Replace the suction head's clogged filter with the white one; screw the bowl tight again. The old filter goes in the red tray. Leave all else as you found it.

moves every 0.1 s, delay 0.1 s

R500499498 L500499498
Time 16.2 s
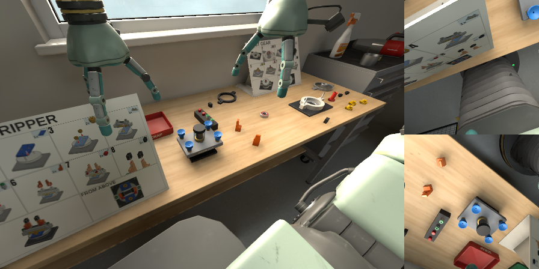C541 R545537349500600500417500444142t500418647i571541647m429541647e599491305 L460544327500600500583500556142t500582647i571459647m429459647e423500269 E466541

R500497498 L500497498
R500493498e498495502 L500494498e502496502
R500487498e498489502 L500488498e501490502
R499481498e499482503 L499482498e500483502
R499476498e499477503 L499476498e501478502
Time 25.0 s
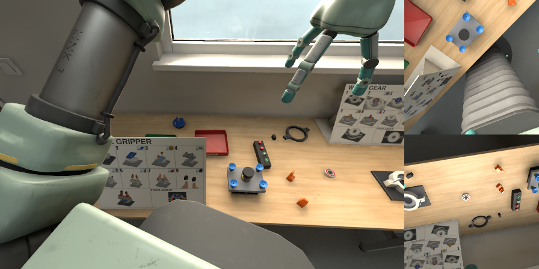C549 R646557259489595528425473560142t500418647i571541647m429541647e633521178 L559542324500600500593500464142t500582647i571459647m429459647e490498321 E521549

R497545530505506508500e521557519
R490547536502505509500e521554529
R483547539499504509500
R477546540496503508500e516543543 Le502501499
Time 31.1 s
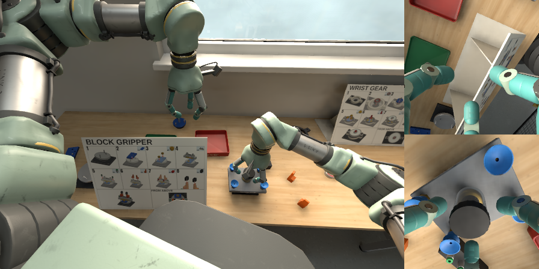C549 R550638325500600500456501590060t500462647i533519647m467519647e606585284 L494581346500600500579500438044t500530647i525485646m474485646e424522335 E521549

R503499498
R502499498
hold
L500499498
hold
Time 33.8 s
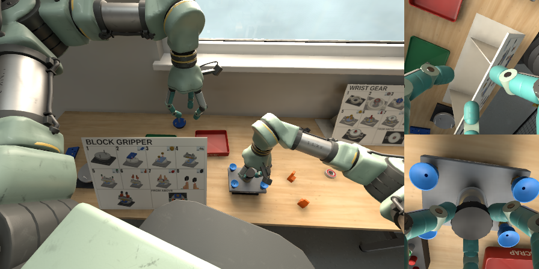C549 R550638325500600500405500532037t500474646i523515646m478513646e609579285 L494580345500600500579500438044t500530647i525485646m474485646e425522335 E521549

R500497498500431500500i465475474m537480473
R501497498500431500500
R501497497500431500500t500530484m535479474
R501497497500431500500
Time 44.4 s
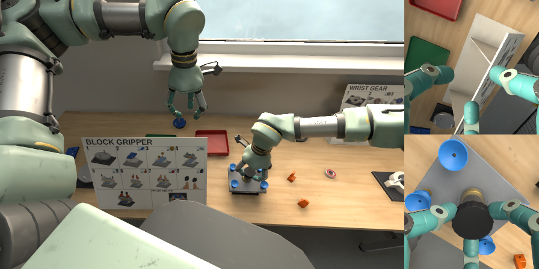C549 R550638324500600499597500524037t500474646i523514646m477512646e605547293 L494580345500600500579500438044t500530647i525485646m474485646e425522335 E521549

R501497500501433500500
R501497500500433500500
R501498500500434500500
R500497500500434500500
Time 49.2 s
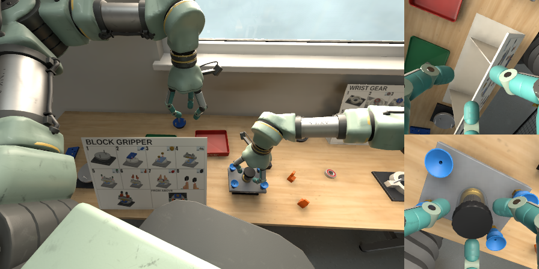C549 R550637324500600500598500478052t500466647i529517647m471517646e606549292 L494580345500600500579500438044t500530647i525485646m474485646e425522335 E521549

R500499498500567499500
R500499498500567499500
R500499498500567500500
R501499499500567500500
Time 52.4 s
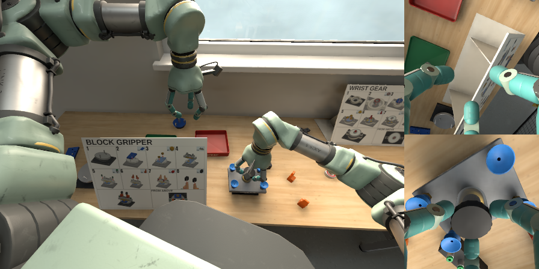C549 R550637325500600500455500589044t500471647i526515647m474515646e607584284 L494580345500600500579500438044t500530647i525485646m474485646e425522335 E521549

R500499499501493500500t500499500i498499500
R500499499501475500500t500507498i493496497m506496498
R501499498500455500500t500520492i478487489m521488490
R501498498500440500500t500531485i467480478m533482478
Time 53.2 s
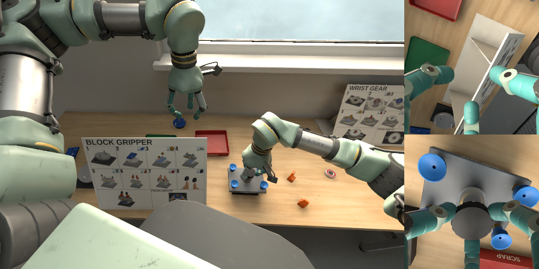C549 R550638324500600500401500515037t500474646i523515646m478514646e609576286 L494580345500600500579500438044t500530647i525485646m474485646e425522335 E521549

R500497499500434501500
R500497499500434500500
R500497499501433500500
R500497499501433500500
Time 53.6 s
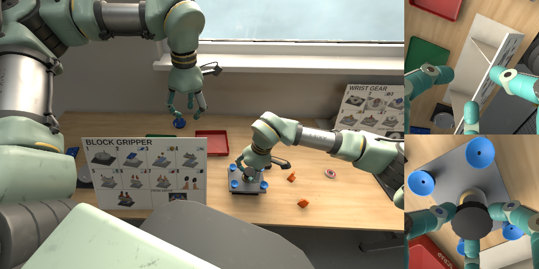C549 R550638324500600499421500439037t500474646i523515646m478514646e609568288 L494580345500600500579500438044t500530647i525485646m474485646e425522335 E521549

R501497499500433501500
R501497499500433500500
R501497499500434500500
R500497499501434500500i466476474m535479475
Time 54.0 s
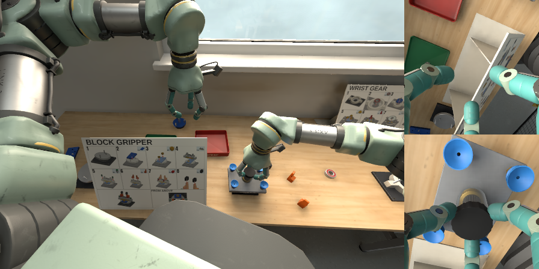C549 R550637325500600500490500401037t500474646i522515646m477514646e609561290 L494580345500600500579500438044t500530647i525485646m474485646e425522335 E521549

R501497499500434501500
R501497499500433501500
R501497499500433500500
R501497499501433500500
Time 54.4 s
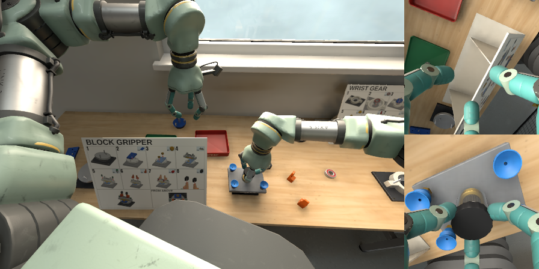C549 R550637324500600499564500423037t500474646i522514646m477514646e607555291 L494580345500600500579500438044t500530647i525485646m474485646e425522335 E521549

R500497499501433500500
R501497499500433500500
R501497499500433500500t500530484i467475475
R501497499500434500500
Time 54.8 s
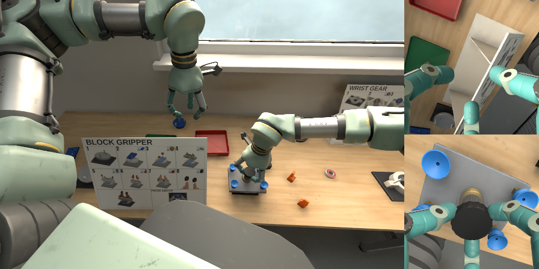C549 R550637324500600500600500494037t500474646i522514646m477513646e605549292 L494580345500600500579500438044t500530647i525485646m474485646e425522335 E521549

R500497499500434500500
R500497499500433500500
R500497499500433500500
R500497499500433501500
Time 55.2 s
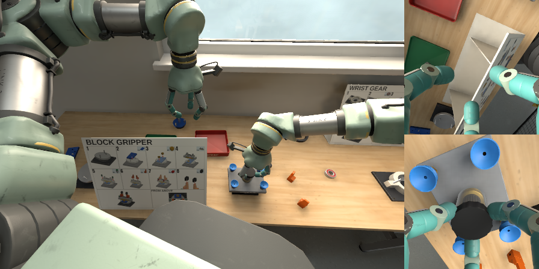C549 R550637324500600500574500568037t500474646i523514646m478513646e603544294 L494580345500600500579500438044t500530647i525485646m474485646e425522335 E521549

R500497499500433500500
R500497499500433500500
R500497499500433500500
R500497499500434500500
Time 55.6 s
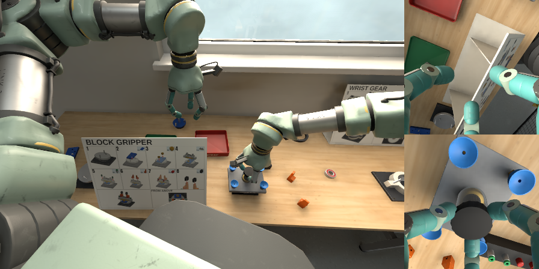C549 R550637324500600500502500600037t500474646i523514646m478513646e601540294 L494580345500600500579500438044t500530647i525485646m474485646e425522335 E521549

R500497499500437500500
R500497498500456500500
R500497498500477500500
hold
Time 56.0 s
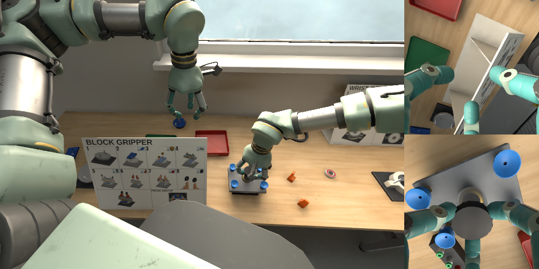C549 R550636325500600500439500580037t500474646i523513646m478514645e599536295 L494580345500600500579500438044t500530647i525485646m474485646e425522335 E521549

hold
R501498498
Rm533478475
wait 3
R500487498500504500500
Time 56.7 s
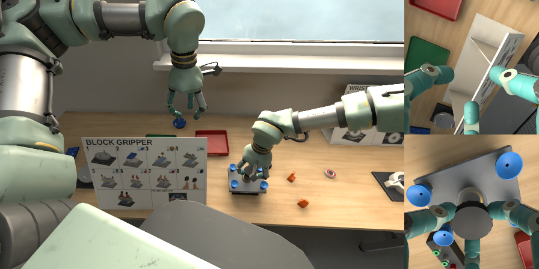C549 R550636325500600500437500578037t500474646i523513646m478514645e599536295 L494580345500600500579500438044t500530647i525485646m474485646e425522335 E521549

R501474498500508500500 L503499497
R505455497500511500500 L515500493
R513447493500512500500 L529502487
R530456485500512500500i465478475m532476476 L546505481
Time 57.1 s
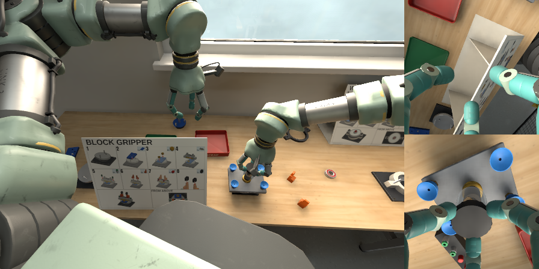C549 R551626324500600500445500584037t500474646i524511646m479515645e600531293 L497581344500600500579500438044t500530647i525485646m474485646e426522335 E521549

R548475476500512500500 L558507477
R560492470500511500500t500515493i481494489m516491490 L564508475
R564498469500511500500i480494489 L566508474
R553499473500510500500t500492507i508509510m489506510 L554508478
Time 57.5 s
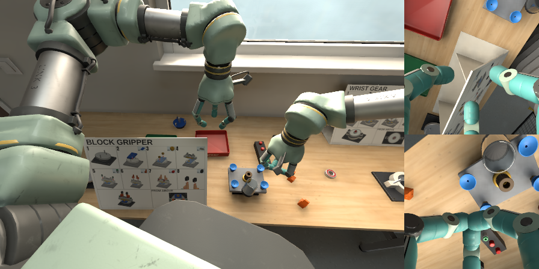C549 R567618317500600500457500590000t500492640i507500637m496503637e613522282 L516583337499600500579501438044t500530647i525485646m474485646e444522340 E521549

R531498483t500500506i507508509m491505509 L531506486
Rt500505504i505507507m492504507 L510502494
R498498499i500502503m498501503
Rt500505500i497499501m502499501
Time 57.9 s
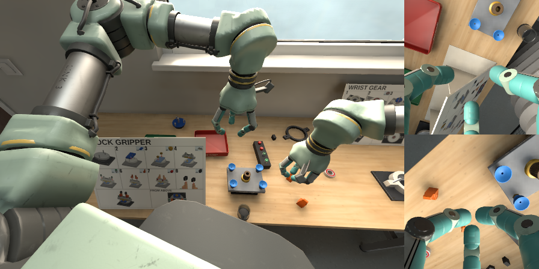C549 R577618312500600500464500593007t500493647i512507646m488507646e621522272 L526586333499600500579501438044t500530647i525485646m474485646e456524342 E521549

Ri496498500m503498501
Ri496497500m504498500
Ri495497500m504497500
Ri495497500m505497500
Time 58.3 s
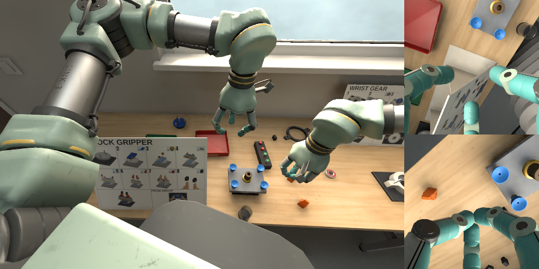C549 R577618312500600500464500593002t500495647i510506647m490506647e623522271 L527586333500600500579500438044t500530647i525485646m474485646e458524341 E521549

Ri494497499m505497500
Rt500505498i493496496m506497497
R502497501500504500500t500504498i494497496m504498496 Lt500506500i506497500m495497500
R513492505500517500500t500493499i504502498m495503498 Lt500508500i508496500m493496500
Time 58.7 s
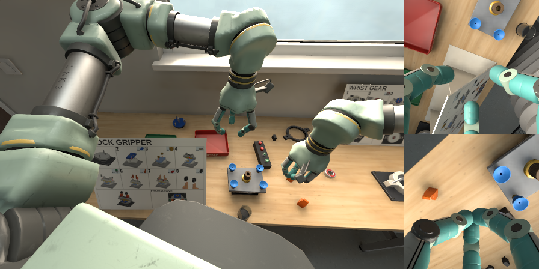C549 R577618312500600500464500593000t500494647i507504648m493504648e622522272 L527586333500600500579500438044t500530647i525485646m474485646e457524341 E521549

R527486511500530500500t500480500i518510500m482510500 L500501496500501500500
R541480517500539500500t500470500i525514499m476514500 L506507486500505500500
R550477521500542500500t500475500i522513500m479512500 L512515474500510500500
R554475523500542500500t500485499e513503484 L517523461500515500500
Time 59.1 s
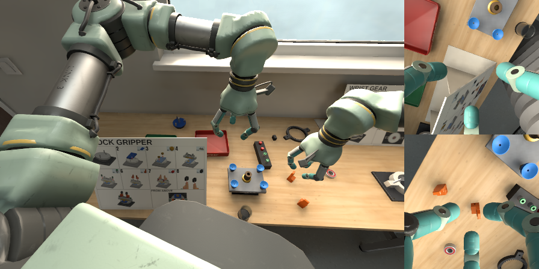C549 R585614315500600500492500600030t500477647i520511647m480512647e625521268 L527586332500600500578500437059t500538647i533481646m468481646e458524341 E521549

R553475522500542499500e511506488 L520528454500519500500
R546478520500542499500m498501500e507506493 L522531449500521500500
R536483515500542499500e502503498 L522533449500521500500
R520489509500541499500e499501501 L520536451500520500500
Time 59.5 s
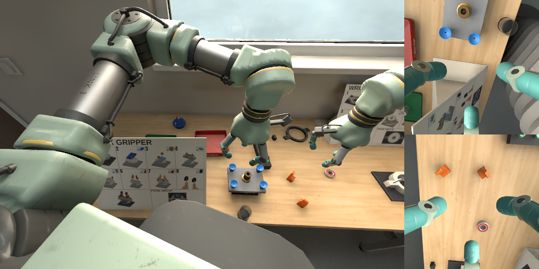C549 R605605324500600500548501588060t500462646i533519647m467519646e629522262 L535597315499600500560501420060t500538647i533481646m467481646e469529342 E521549

R508494503500541499500e499501502 L518540455500521499500
R500497500500541499500e499502503 L515545461500521499500
R498498499500542500500 L513551467500521499500
R498499499500542500500 L510556474500520500500
